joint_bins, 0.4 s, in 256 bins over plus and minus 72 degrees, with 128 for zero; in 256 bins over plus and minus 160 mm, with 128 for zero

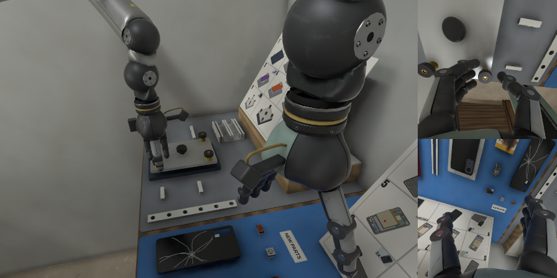R joints 119 47 -124 133 -68 7 81, 398 -220 193, 0 0 -100, 0 100 0, 126, tips 0 -75 145, 23 74 147, 0 74 147, -23 74 147. L joints 97 41 -125 128 -62 -14 -118, 371 191 66, 1 -1 -100, -34 -94 1, 40, tips 0 28 145, 23 -22 146, 0 -30 147, -23 -27 146. Torso joints 759. Base. Camera 188 -349 464, 46 71 -53, 82 -57 -5

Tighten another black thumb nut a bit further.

128 128 128 128 128 128 128 255 128 128 128 128 128 128 128 128 128 128 128 128 129 129 128 129 126 129 127 78 128 127 128 128 127 128 128 130 128 128 132 128 128 128 128 128
